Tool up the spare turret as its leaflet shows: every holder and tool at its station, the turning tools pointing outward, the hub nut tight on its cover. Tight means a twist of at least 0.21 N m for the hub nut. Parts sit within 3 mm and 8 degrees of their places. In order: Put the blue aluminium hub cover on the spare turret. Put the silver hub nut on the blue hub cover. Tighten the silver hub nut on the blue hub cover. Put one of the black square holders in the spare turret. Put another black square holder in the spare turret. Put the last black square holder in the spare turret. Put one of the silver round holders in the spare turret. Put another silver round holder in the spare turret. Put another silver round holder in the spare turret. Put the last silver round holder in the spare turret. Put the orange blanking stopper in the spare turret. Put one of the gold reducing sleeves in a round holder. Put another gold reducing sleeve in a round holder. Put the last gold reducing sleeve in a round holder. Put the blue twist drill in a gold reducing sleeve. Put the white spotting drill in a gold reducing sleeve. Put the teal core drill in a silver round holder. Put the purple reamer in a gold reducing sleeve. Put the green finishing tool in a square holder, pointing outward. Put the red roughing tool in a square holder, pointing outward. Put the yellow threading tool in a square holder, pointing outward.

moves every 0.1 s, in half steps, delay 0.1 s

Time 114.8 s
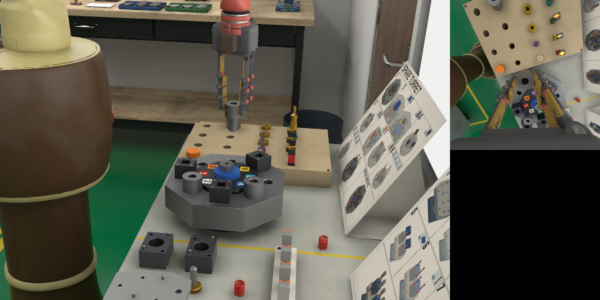C524 R513606545501600501592500461039e448456566

R554496374
R551496381
R542502400
R531512422
R518526453
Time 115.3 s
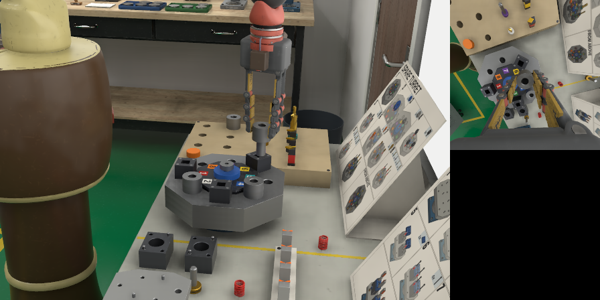C524 R526607514501600501592500461039e457466550

R508534477
R500532493
R499522498
R497510502500500500500
hold
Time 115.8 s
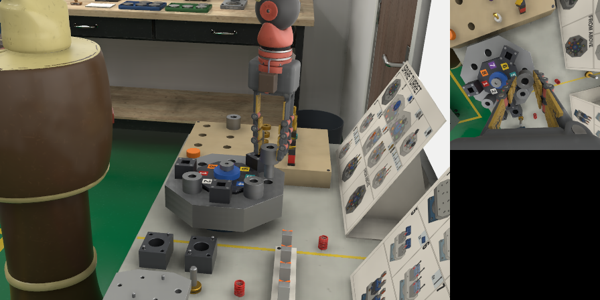C524 R529615507501600500592499461039e462473545

hold
R497494500
hold
hold
R497494502
R496492505
